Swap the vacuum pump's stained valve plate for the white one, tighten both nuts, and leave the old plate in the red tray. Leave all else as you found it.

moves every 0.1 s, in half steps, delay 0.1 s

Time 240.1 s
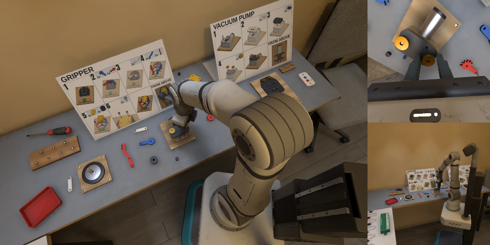C563 R493696345500600500549500587032e529579282

R500500500500614500500
R500500500500612500500
R500500500500612500500
R500500500500614500500
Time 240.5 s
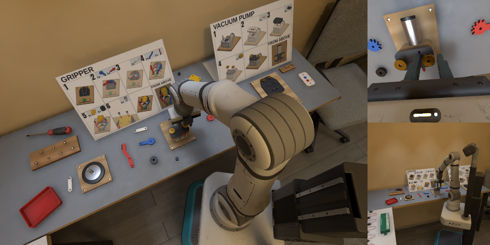C563 R493696345501600500597499522032e529579282

R500500500500614500500
R500498500500614500500
R500498500500614500500
R500500500500612500500
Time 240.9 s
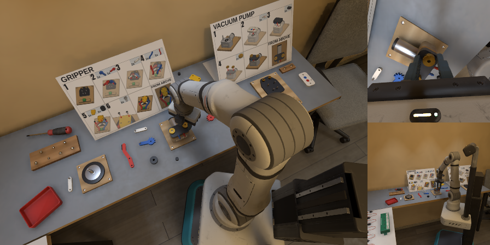C563 R493696345501600499582499442032e529579282

R500500500500612500500
R500500500500614500500
R500500500500614500500
R500500500500612500500
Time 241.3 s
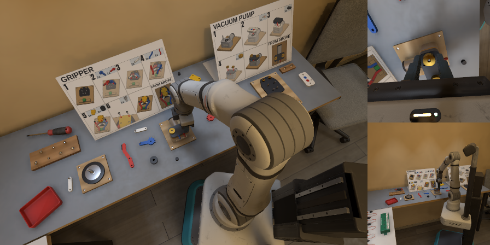C563 R493696344500600499512499401032e529579282

R500500500500612500500
R500500500502610499500
R500500500502576499500
R500500500500532500500
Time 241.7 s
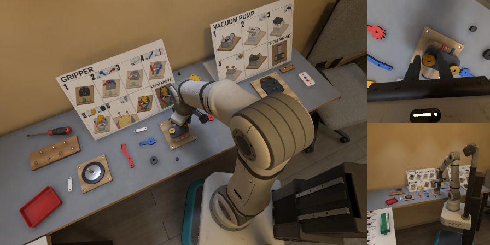C563 R493696344500600500435499424032e529579282

hold
R500498500500500500488
hold
hold
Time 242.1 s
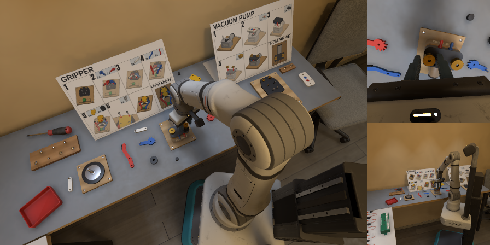C563 R493696344500600500425499434030e529579282

hold
R501500502500496500500
R501500502500462500495
R501500502500418500500
